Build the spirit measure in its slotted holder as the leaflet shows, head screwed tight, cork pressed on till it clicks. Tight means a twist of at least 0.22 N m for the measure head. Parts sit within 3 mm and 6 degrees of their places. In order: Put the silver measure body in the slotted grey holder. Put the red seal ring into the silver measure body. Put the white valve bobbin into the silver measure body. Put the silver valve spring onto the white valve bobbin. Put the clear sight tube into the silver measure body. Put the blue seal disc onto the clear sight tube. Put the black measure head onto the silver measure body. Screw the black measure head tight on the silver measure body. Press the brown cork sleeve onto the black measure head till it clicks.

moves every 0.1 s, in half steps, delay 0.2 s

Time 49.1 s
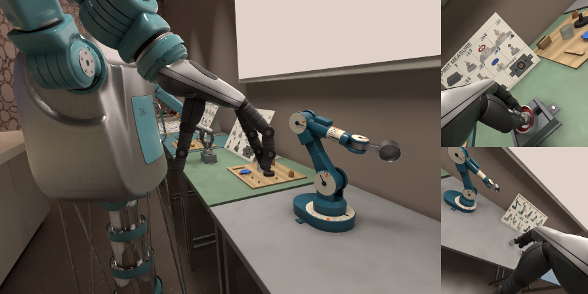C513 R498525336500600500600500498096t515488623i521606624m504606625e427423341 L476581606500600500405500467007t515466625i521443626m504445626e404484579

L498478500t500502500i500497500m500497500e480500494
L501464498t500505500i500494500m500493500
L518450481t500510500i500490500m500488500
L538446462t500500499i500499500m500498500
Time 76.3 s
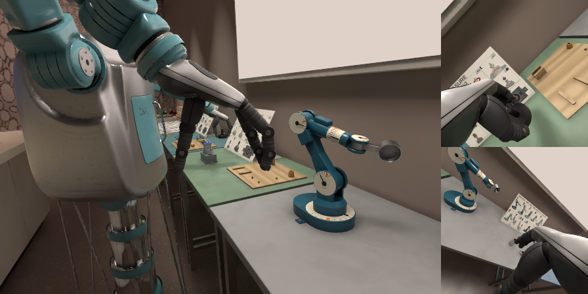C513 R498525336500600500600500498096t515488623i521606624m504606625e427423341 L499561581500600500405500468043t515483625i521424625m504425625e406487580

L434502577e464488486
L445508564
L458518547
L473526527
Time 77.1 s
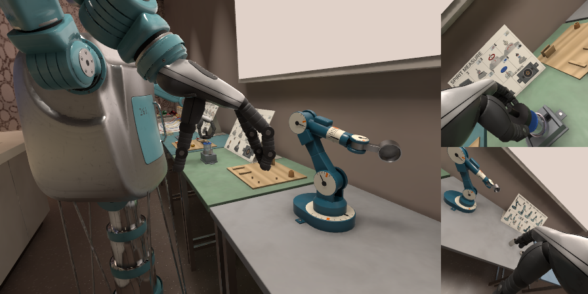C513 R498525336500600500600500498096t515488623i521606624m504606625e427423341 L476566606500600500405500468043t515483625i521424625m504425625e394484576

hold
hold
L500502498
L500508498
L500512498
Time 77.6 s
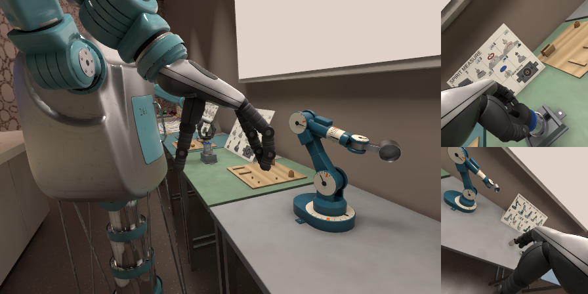C513 R498525336500600500600500498096t515488623i521606624m504606625e427423341 L476567606500600500405500468043t515483625i521424625m504425625e395484576

L500512500
L500512500
L500512500
L500512500
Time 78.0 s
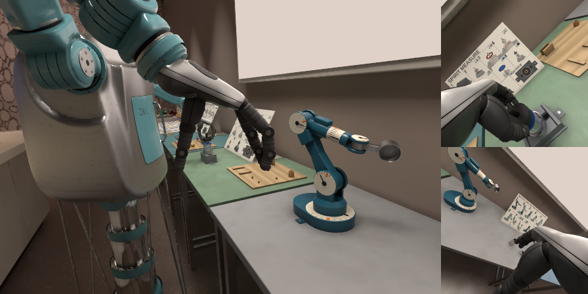C513 R498525336500600500600500498096t515488623i521606624m504606625e427423341 L476569606500600500405500468043t515483625i521424625m504425625e396485576

L500512500
L500508500
L500506500
hold
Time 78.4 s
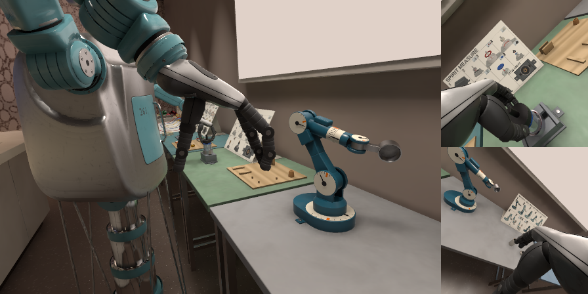C513 R498525336500600500600500498096t515488623i521606624m504606625e427423341 L476572606500600500405500468043t515483625i521424625m504425625e397485577

L500500500
hold
hold
hold
hold
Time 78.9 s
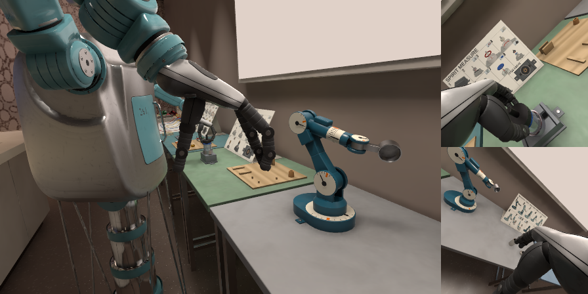C513 R498525336500600500600500498096t515488623i521606624m504606625e427423341 L476572606500600500405500468043t515483625i521425625m504425625e397485577

hold
Lt502486498i500510499
L500502500500510500500t502479496i500514498m500506499
L500502500500524500500t503476495i500516497m500508499
L498502500500536500500t502475494i499517496m501509498
L498502499500544500500
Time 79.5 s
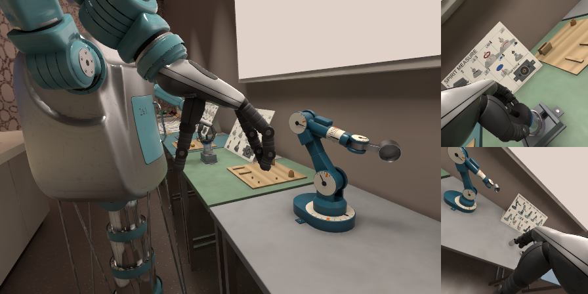C513 R498525336500600500600500498096t515488623i521606624m504606625e427423341 L476572606500600500404500472043t515483625i521425625m504425625e397485577

L498502499500554500500i499518496
L498504499500560500500
L498504500500568500500
L498504500500574502500
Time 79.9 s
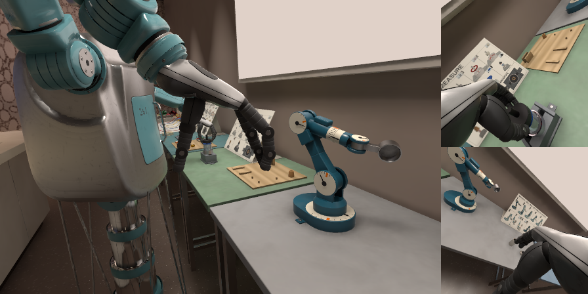C513 R498525336500600500600500498096t515488623i521606624m504606625e427423341 L476572606500600500400500500042t516483624i521425625m504426626e397493576

L498502500500574502500
L498502500500570502500
L498504500500558500500
L496504501500542502500
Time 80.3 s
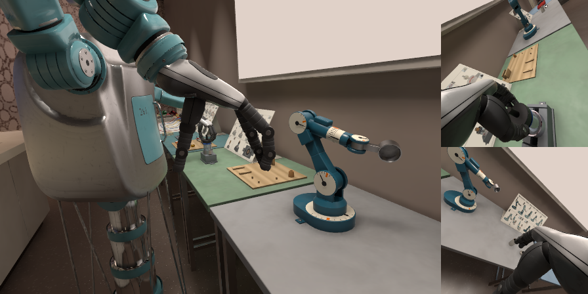C513 R498525336500600500600500498096t515488623i521606624m504606625e427423341 L476572606501600500415500553042t516483624i521425625m504426625e406498578

L496502501500522502500
L498502500500508502500
hold
hold
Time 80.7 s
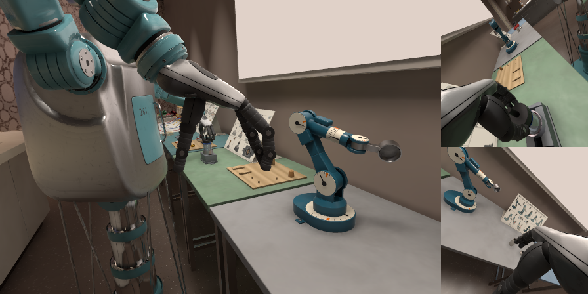C513 R498525336500600500600500498096t515488623i521606624m504606625e427423341 L476572606501600500432501573042t516483624i521425625m504426625e416497580

L498504500t500485497i500511498m500505499
Lt500497500i500502500m500501500
Lt500501500i500499500m500499500
Lt500501500i500498500m500498500
Lt500501500i500498500m500498500
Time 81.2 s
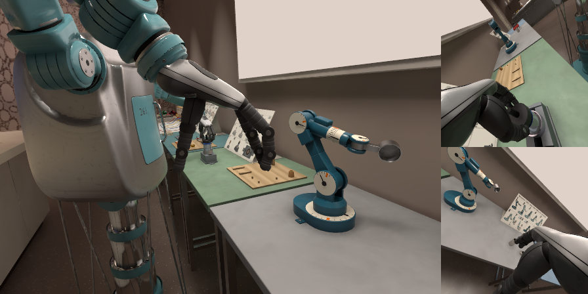C513 R498525336500600500600500498096t515488623i521606624m504606625e427423341 L476572606500600500432501573044t515484624i521424625m504425626e416497581

Lt501502500i500498500m500498500
Lt500507500i500493500m500492500
Lt500507500i500492500m501489499
Li500494500m500493500
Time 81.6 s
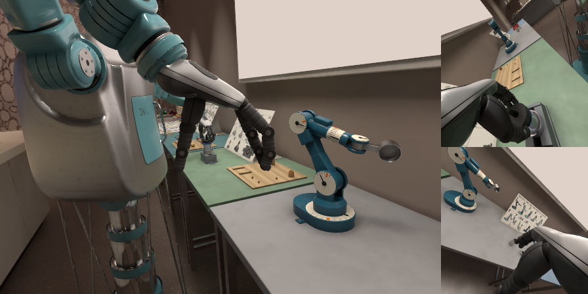C513 R498525336500600500600500498096t515488623i521606624m504606625e427423341 L476572606500600500432500573049t516486624i521421625m504422626e416497580

hold
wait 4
L500498500
R500504500
R500510500e500512498 Le496510499
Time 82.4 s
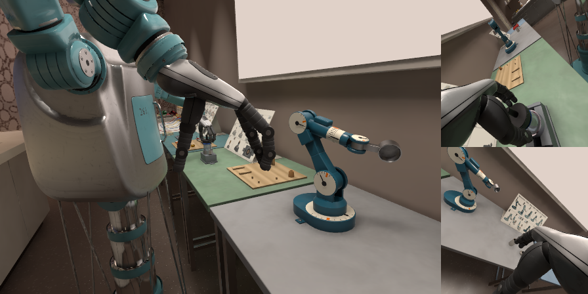C513 R498525336500600500600500498096t515488623i521606624m504606625e427423341 L476572606500600500432500573063t515492624i521414625m504414626e416497580

R500518500e500516502 Le492516500
R500522500e503522503 L500500500e489522498
R500526500e500526502 Le489524498
R500532500e502530501 Le489528498
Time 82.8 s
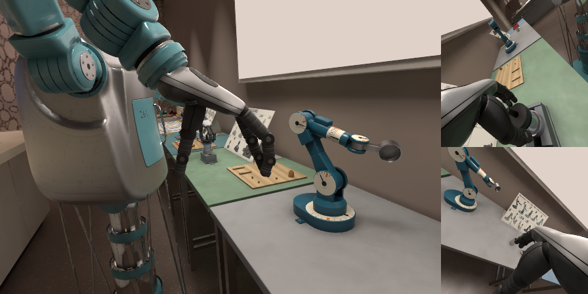C513 R498528336500600500600500498096t515488623i521606624m504606625e427426341 L476572606500600500432500573063t515492624i521414625m504414626e415499580

R500536500e502536501 Le489532498
R500538500e500538502 L500498500e489534496
R500542500e500542500 Le491536498
R500544500e502544500 Le493538497
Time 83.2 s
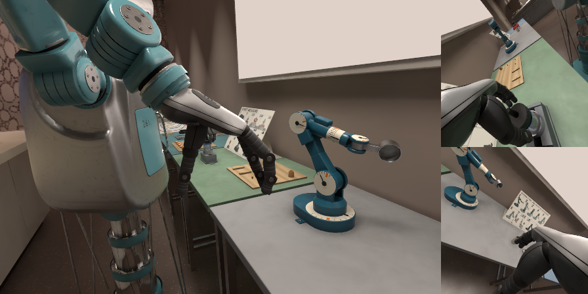C513 R498534336500600500600500498096t515488623i521606624m504606625e427432341 L476572606500600500432500573063t515492624i521414625m504414626e413504580

R500544500e501544498 Le493538497
R500546500e501544496 Le495536497
R500546500e501544498 Le498536499
R500544500e502542501 Le500538498
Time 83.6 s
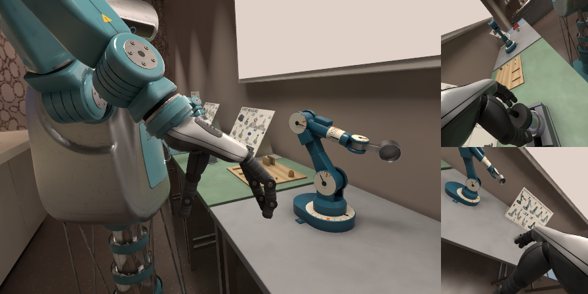C513 R498544336500600500600500498096t515488623i521606624m504606625e427441340 L476572606500600500432500573063t515492624i521414625m504414626e411512579

R500542502e503538505 Le500538498
R500538500e510534514 L500502500e501536498
R500534500e504532509 Le501532498
R500530500e499532502 Le504528499
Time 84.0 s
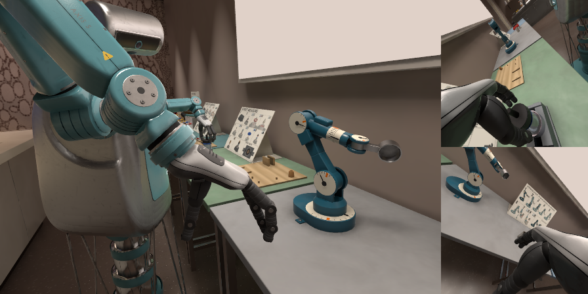C513 R498553336500600500600500498096t515488623i521606624m504606625e427450340 L476572606500600500432500573063t515492624i521414625m504414626e410520579

R500526500e495528497 Le504522499
R500520500e498522499 Le504516499
R500514500e488520495 L500502500
R498508500e488514495
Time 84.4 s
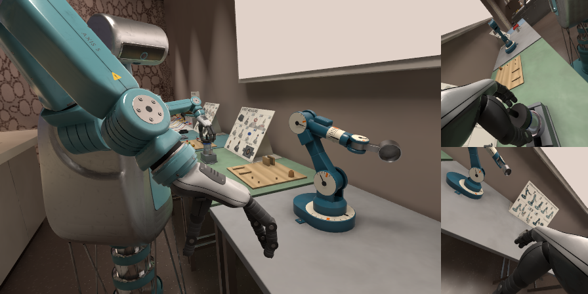C513 R498558336500600500600500498096t515488623i521606624m504606625e428456341 L476572606500600500432500573063t515492624i521414625m504414626e411526578

Re495508495 L500502500
hold
R502500500
hold
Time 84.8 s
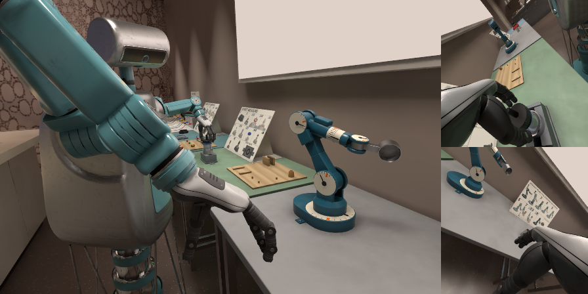C513 R498560336500600500600500498096t515488623i521606624m504606625e426459341 L476572606500600500432500573063t515492624i521414625m504414626e411527578

hold
L500500500500478500500
L500500500500452500500
L500502500500424500500
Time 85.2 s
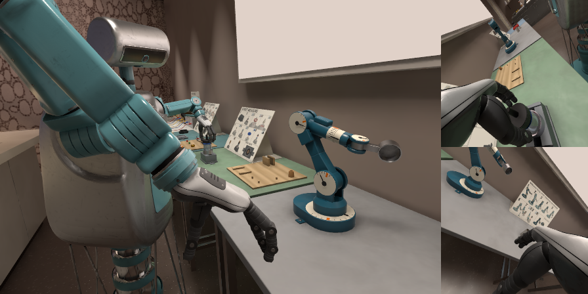C513 R498560336500600500600500498096t515488623i521606624m504606625e427459341 L476572606500600500431500572063t515492624i521414625m504414626e411527578

L500502500500404500500
L502500500500396500500e423496461
L502498500501394498500
L502500500501400498500e450472471
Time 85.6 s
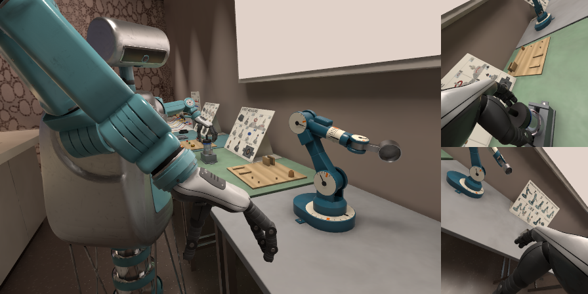C513 R498560336500600500600500498096t515488623i521606624m504606625e427459341 L476572606499600500403499523063t515492624i521414625m504414626e399528574

L502498500500406498500e471476482
L502500500500408498500e486490491
L502500501500406498500
L500500502500404500500e522500515
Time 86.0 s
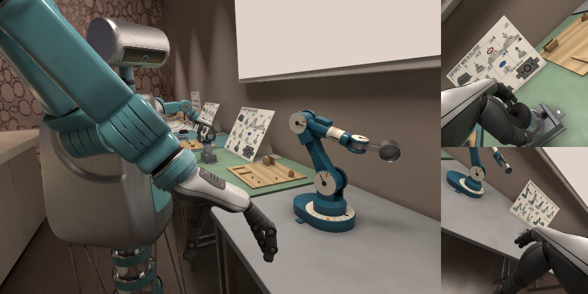C513 R498560336500600500600500498096t515488623i521606624m504606625e427459341 L476572606499600500411499454063t515492624i521414625m504414626e389524568

L501500504500400500500
L503500503502394500500
L501500504502392500500e576500542
L500500502500392500500
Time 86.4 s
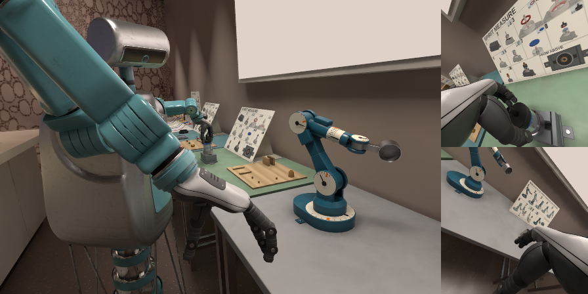C513 R498560336500600500600500498096t515488623i521606624m504606625e427459341 L476572606500600499461499408063t515492624i521414625m504414626e392523570

L499500502500392502500
L499500502499394502500e598482530
L500500500499394502500e598474522
L500502498499408502500t500494500i500505500m500505500
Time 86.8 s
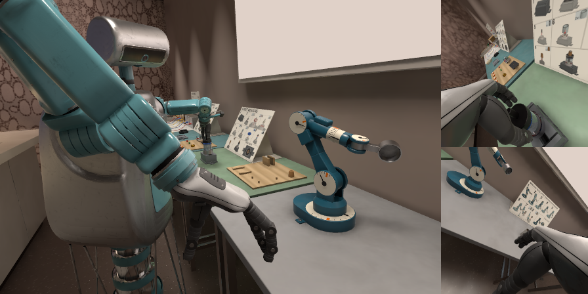C513 R498560336500600500600500498096t515488623i521606624m504606625e427459340 L476572607501600500536500407063t515492624i521414625m504414626e409522578

L500506498500440502500
L500504500500472502500i500505500m500505500
Lt500496500i500505500m500506500
L500502500t500496500i500505500m500506500
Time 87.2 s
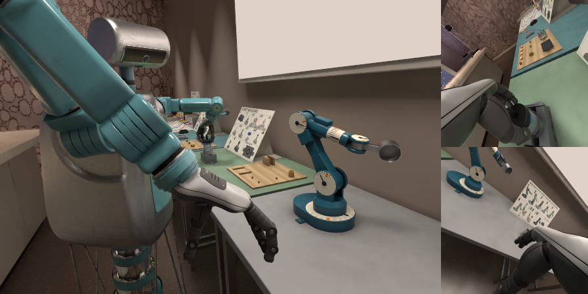C513 R498560336500600500600500498096t515488623i521606624m504606625e427459341 L476572607500600501579500439054t515488624i521419625m504418626e424519581

Lt500496500i500505500m500506500
Lt500501500i500505500m500506500
Li500505500m500501500
L500500500500516500500t500496500i500502500m500502499
L500500500500538500500t500485498i500506499m501504498
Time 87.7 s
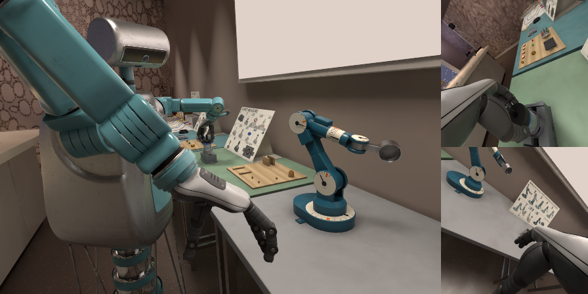C513 R498560336500600500600500498096t515488623i521606624m504606625e427459341 L476573607500600500580500440046t516485625i521425626m504425626e425519582

L500500498500568500500t501476496i500511498m501507498
L500500498500594500500t501475495i500514497m500508498
L500500498498608500500t501474494i499516496m500510497
L500502498498610500500
